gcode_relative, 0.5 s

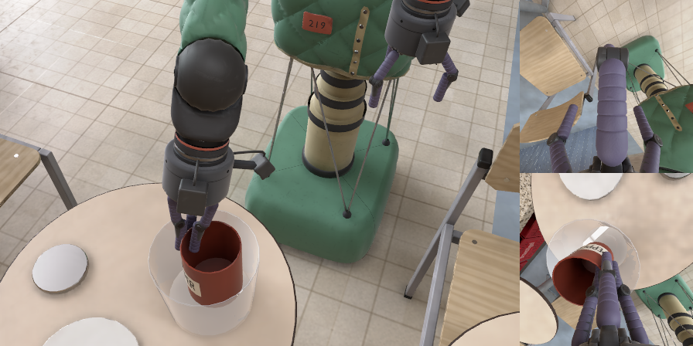R 791 -39 864, 32 -6 -95, -17 -98 0, 8. L 467 165 937, 0 0 -100, 0 -100 0, 102. Camera 1075 174 1436, -58 -23 -78, -37 93 1

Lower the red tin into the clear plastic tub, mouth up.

T1 G91 G1 X0.4 Y1.0 Z-33.5 A0.0 B0.0 C0.0 S0.0
